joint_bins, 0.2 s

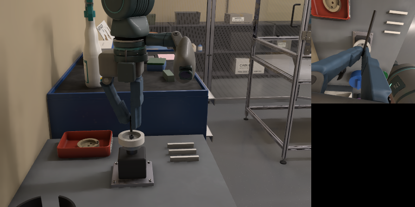R joints 27 33 103 0 44 -120, 515 -252 131, 0 0 -100, -100 -4 0, 4. Torso joints 228. Camera 354 342 392, 17 -92 -34, -98 -18 0

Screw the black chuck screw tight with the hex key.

128 130 128 127 126 90 0 128
